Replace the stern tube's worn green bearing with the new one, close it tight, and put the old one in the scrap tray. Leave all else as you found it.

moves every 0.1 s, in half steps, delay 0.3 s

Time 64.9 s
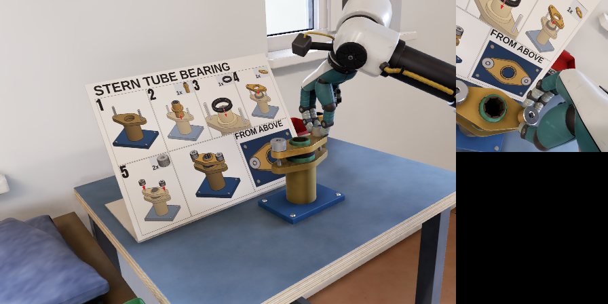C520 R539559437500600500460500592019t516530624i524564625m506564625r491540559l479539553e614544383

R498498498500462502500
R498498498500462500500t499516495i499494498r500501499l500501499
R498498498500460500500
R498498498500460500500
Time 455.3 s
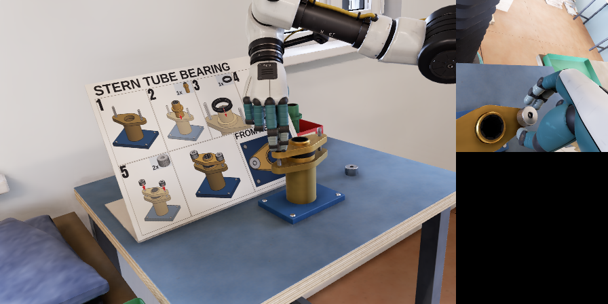C520 R517559423500600500489500401033t515522624i524570625m507570625r490540566l478539559e589523418

Rt500504500i500495500m500496500
Ri499500500m500496501
Rt500504500m500501500
Rt500503499i499496499m500499499
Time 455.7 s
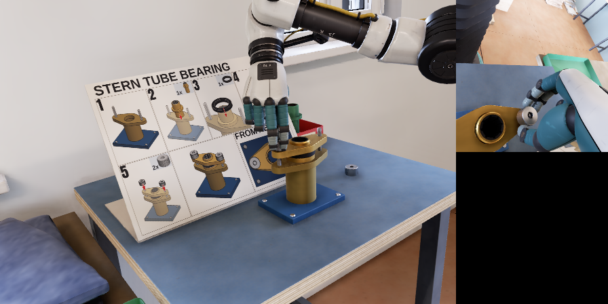C520 R517559423500600500489500401025t515525624i524565626m507566625r490540566l478539559e589523418

Rt501509498i499492498m499496498r500500498l501500498
Rt501515496i499489497m499492497r500500497
Rt501515496i499489497m499492497r500500497l501500497
Rt501516495i499489497m500492497r500500497
Rr500500497l500500498
Rr500500497l500500498
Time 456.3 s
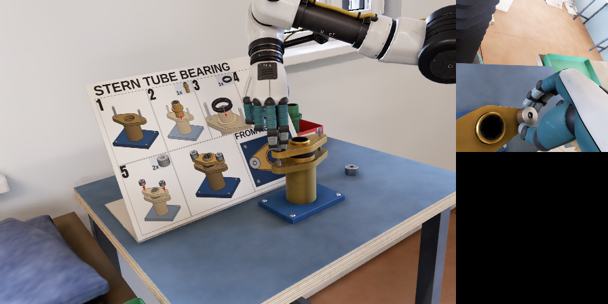C520 R518559423500600500489500401020t515529624i524564626m506564625r490540564l479540558e589523418

Rr500500497l500501498
R502496498500508500500
R502498498500524500500r500501498l500501498
R502498498500536500500
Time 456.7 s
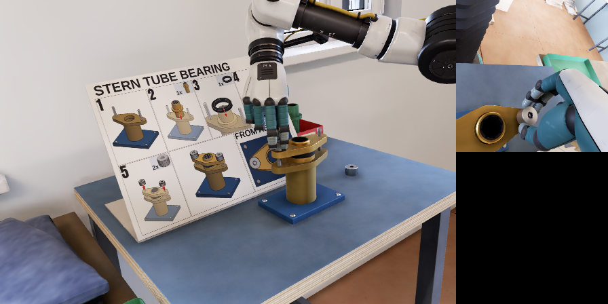C520 R517559423500600500489500401019t515529624i525563626m506563625r490540560l479540554e589523418

R500498498500540500500
R500498498500540500500r500501499l500501499
R500498498500542500500
R500498498500540500500
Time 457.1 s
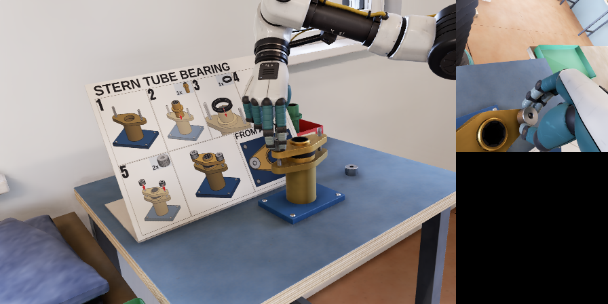C520 R518559423500600500471500404019t514529624i525563625m506564625r490541558l478541552e594522420

R500498498500540500500t504515495r499501499
R500498498500540500500
R500498498500540500500
R500498498502540500500
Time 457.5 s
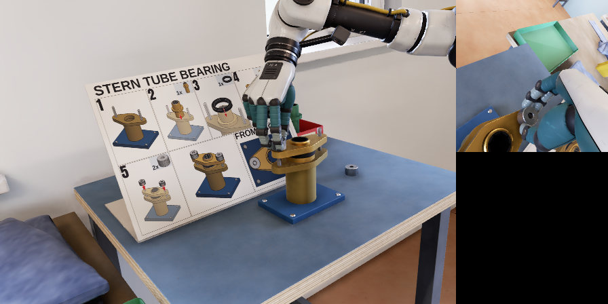C520 R518559423501600499445500417019t514529624i525563625m506564625r490542557l478542551e603520424

R500498498502540502500
R500498500500542502500
R500498500500542500500
R500498498500540500500
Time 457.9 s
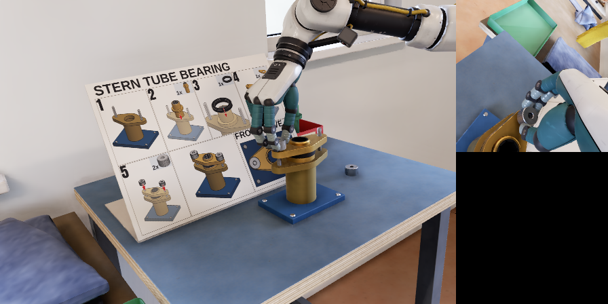C520 R518559423501600499425500434019t514529623i525563625m506563625r490542556l478542551e611518426

R500498498502540500500
R500498498500540500500
R500498498500540498500
R500498498500540498500
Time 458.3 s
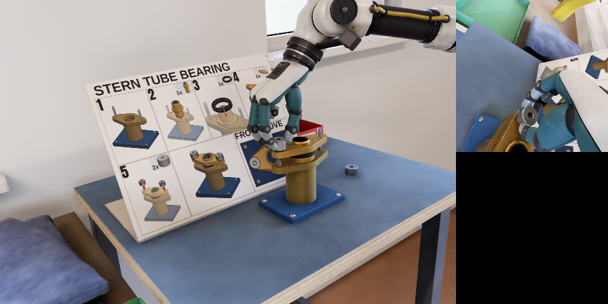C520 R518559423500600499407499462019t515529623i525563626m506563625r490542556l478542551e618518425

R500498498502540500500
R500498498502540500500
R500498498500540500500
R500498498500540498500
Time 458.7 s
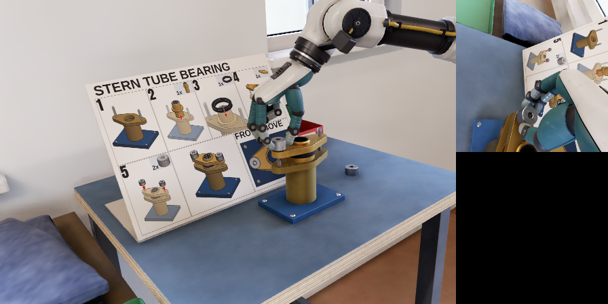C520 R518559423500600499400500490019t515529623i525563626m506563625r490542556l478542551e620523420

R500498498500540498500
R500498498502540498500
R498498498502540500500
R498498498500540500500
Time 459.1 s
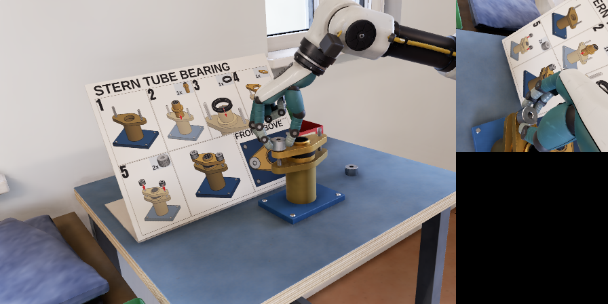C520 R518559423500600499402500520019t515529623i525563626m506563625r490542556l478542551e619531411

R498498498500540500500
R498498498500540498500
R498498498502540498500
R500498498502540498500
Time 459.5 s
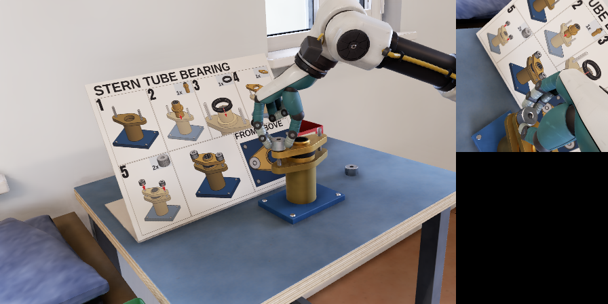C520 R518559423499600499410500544019t515529623i525563626m506563624r490542556l478542551e614538399

R500498498500540500500t504516496i497490497m500494498r500501499
R500498498500540500500
R500498498500540498500
R498498498500540498500
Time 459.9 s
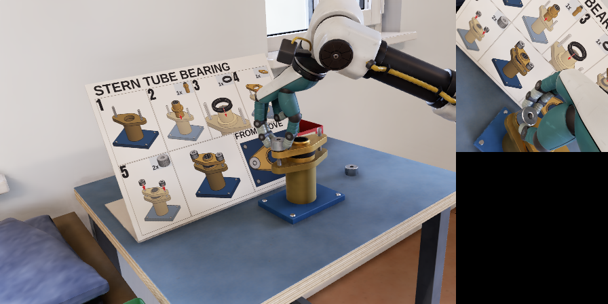C520 R518559423500600500429500571019t515529623i525563626m506563624r490542556l478542551e607543386

R498498498500540500500
R500498498502540500500
R501498496502540500500
R500498498500540498500t502516496
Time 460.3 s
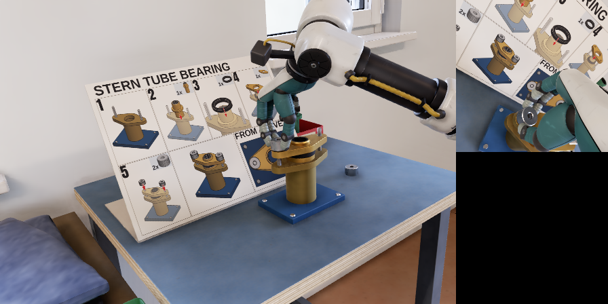C520 R518559423500600500449500586020t516528624i524563626m506563625r490543556l478542551e599545377

R500500498500540498500
R498500498500540500500
R498498498500540500500
R500500498500540500500
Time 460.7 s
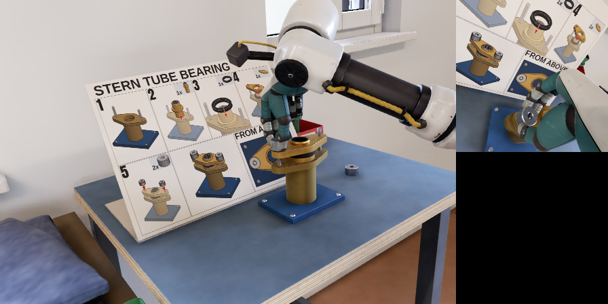C520 R518559423500600500480500598020t516528624i524563626m506563625r490543556l478542551e592544372

R500500498500540500500
R500498498500532498500
hold
R500498498500504500500
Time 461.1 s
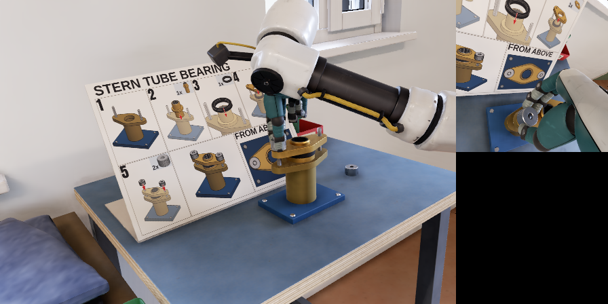C520 R518559422499600500509500600020t515528624i524563626m506563625r490543556l478542551e585543370

R500500498
hold
Rt501508498i499495499m500497499
Rt499500500i500499500m500500501
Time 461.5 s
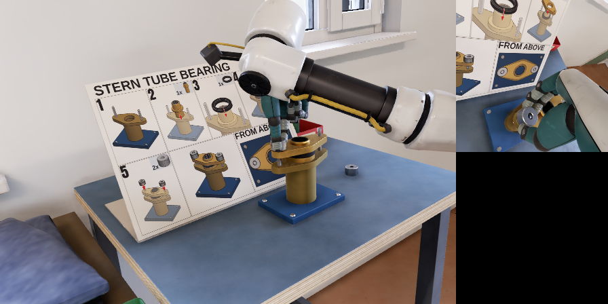C520 R518559422500600500520500598020t515528624i524563626m506563625r490543556l478542551e581542370

Rt500498500i500502500m500502500
Rt500496500i500504500m500504500
Rt501491500i500512500m500510500r500499502l500499501
R500496498i500511499m500510500r501497503l501498505
Rt500496500i500506499m500506500r500498506l500499503
Rr500499504l501498503
Rt500501500l501498503
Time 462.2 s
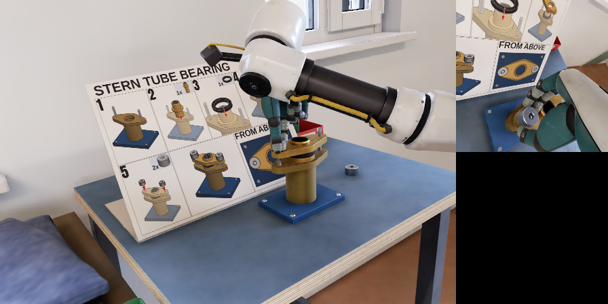C520 R518560423500600500520500598027t515524624i524566626m506566625r490543556l478542551e582542370

Rr500500502
Rr500500502
Rr500500502l500500502
Rr500500502
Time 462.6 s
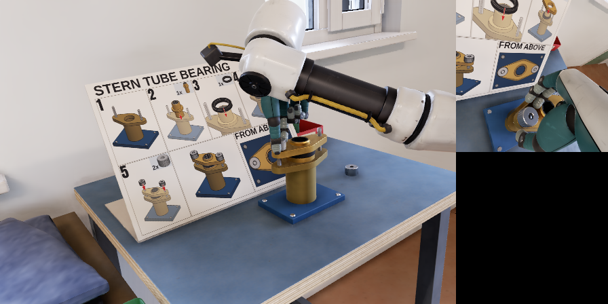C520 R518559423500600500520500598040t515519624i524575625m506574625r490540562l479538557e581542370

R500498498500492500500r500500502
R500496498500476500500r500500502l500501501
R500496498500464500500
R502496498500460500500
R502496498500460500500
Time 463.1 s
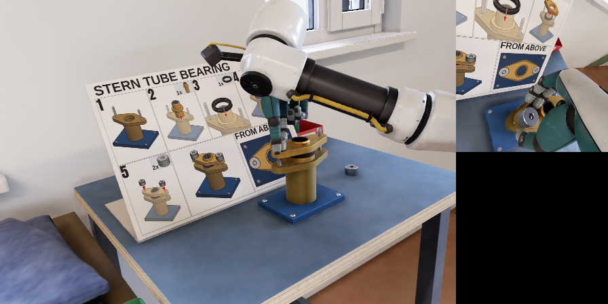C520 R517560423500600500516500599040t515519624i524575625m506574625r490540565l479538559e582542370

R501498496500458500500
R499498496500460502500
R501496496500460502500
R500496498500460500500
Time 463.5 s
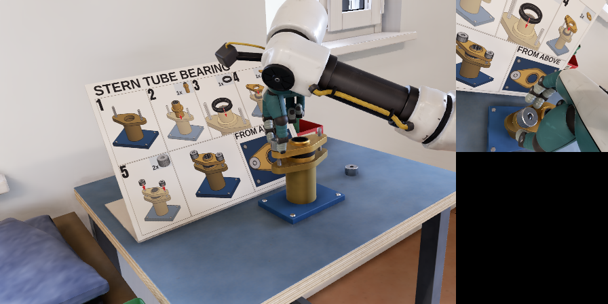C520 R518559423500600500487500599040t515519624i524575625m506574625r490540566l478539560e588543371

R500496498500460500500
R500498498500460500500
R500498498500460500500
R498498498500460502500
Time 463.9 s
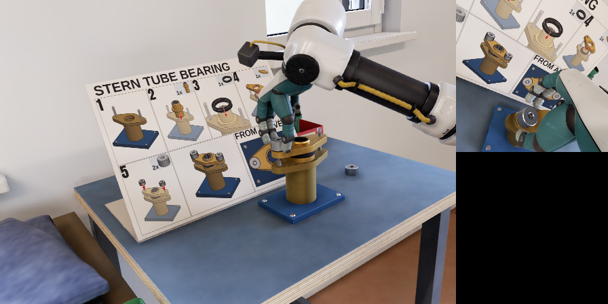C520 R518559422500600500459500591040t515519624i524575625m506574625r490540566l478539560e595545374

R500496498500460502500
R500496498500460500500
R500498498500460500500
R500498498500460500500
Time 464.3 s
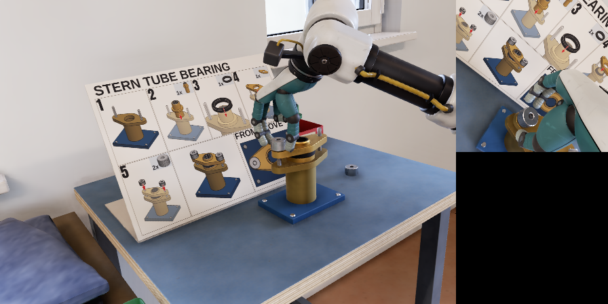C520 R517559422500600500434500575040t515519624i524575625m506574625r490540566l478539560e602544381

R500496498500460500500
R500496498500460502500
R500498498500460502500
R500498498500460500500
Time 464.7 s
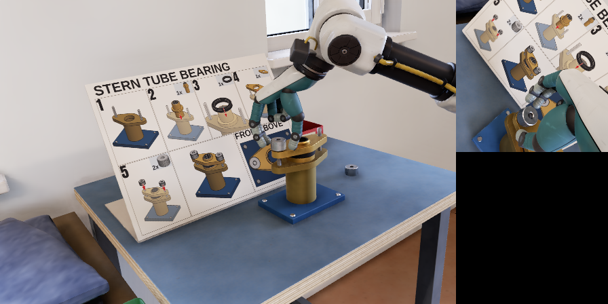C520 R518559423500600500417500556040t515519624i524575625m506574625r490540566l478539560e610541392

R498496498498460500500
R498496498498460500500
R498498498500460500500
R498498498500460500500
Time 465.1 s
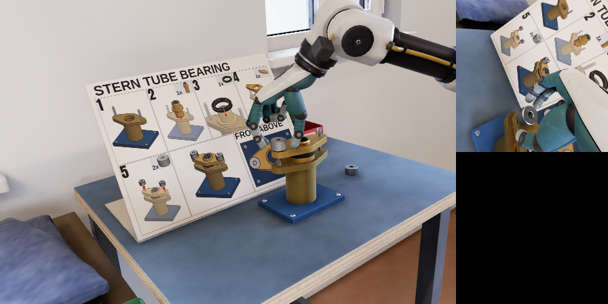C520 R518559423500600500403500526040t515519624i524575625m506574625r490540566l478539560e617535404

R498498498500462500500
R498498498500460502500
R498496498500460502500
R500496498498460500500
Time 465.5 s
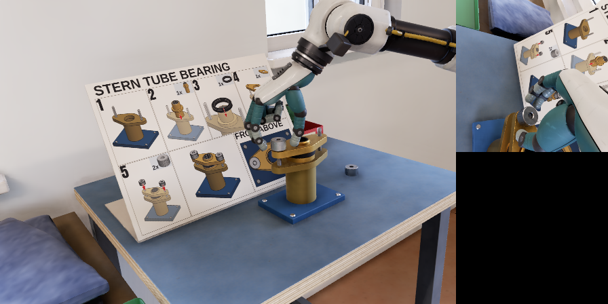C520 R518559422500600500400500497040t515519624i524575625m506574625r490540566l478539560e620527416

R500496498498460500500
R498498498500460500500
R498496498500460500500
R498496498500460500500
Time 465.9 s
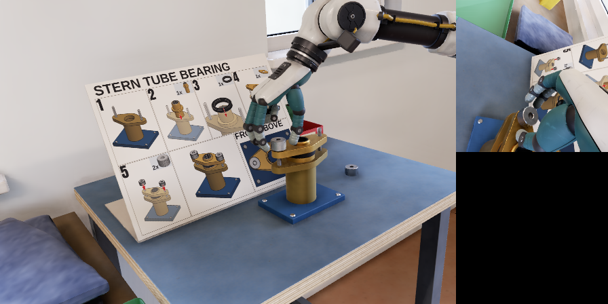C520 R518559422500600500405500468040t515519624i524575625m506574625r490540566l478539560e619520423

R500496500500460500500
R500498498500460500500
R500498498500460500500
R498498498500460500500
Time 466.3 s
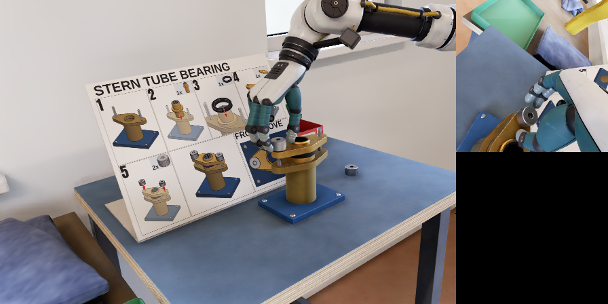C520 R518559423500600500418500442040t515519624i524575625m506574625r490540566l478539560e615518426

R498498498500460500500
R499498496500460498500
R500496498500460498500
R500496498500460500500
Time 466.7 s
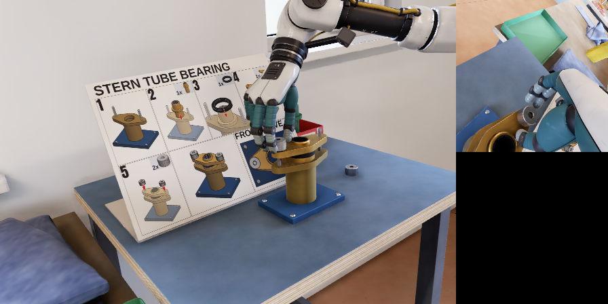C520 R518559423500600500436500423040t515519624i524575625m506574625r490540566l478539560e608519425

R500496498500460500500
R500496498500460500500
R500496498500460500500
R500496498500468500500
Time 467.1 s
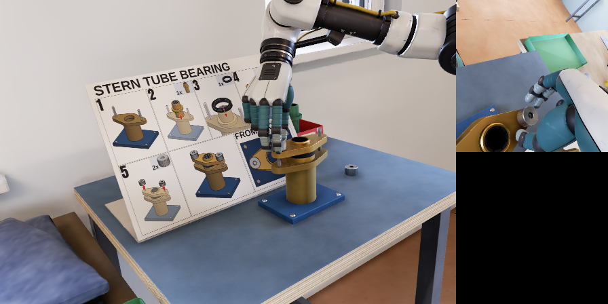C520 R518559423500600500464499407040t515519624i524575625m506574625r490540566l478539560e599522422

hold
R501496496502496498500
hold
hold
